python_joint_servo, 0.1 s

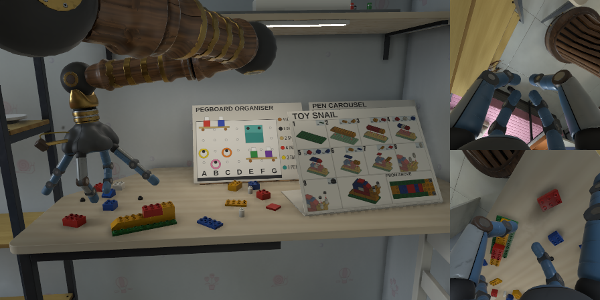R joints 30 87 -100 124 83 -88 89, 492 -35 90, -1 -8 -100, 99 10 -2, 46, tips 0 -33 178, 141 0 162, 0 33 178, -146 0 158. L joints 95 91 -70 140 -74 102 -44, 387 429 295, 0 0 -100, 0 -100 0, 30, tips 0 25 178, 25 0 178, 0 -25 178, -25 0 178. Torso joints 383. Camera -227 -487 374, 96 17 -23, 17 -99 -2
right.servo_j([0.517, 1.517, -1.752, 2.167, 1.440, -1.528, 1.556])
right.gripper.move(0.046)
right.move_thumb(0.000, -0.033, 0.178)
right.move_index(0.141, 0.000, 0.162)
right.move_middle(0.000, 0.033, 0.178)
right.move_ring(-0.146, 0.000, 0.158)
left.servo_j([1.667, 1.594, -1.221, 2.445, -1.290, 1.775, -0.765])
left.gripper.move(0.030)
left.move_thumb(0.000, 0.025, 0.178)
left.move_index(0.025, 0.000, 0.178)
left.move_middle(0.000, -0.025, 0.178)
left.move_ring(-0.025, 0.000, 0.178)
torso.move(0.383)

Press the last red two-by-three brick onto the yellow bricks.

right.servo_j([0.395, 1.499, -1.746, 2.098, 1.449, -1.552, 1.765])
right.move_index(0.145, 0.000, 0.159)
left.servo_j([1.667, 1.596, -1.217, 2.444, -1.286, 1.775, -0.765])
left.move_ring(-0.025, 0.000, 0.179)
torso.move(0.381)
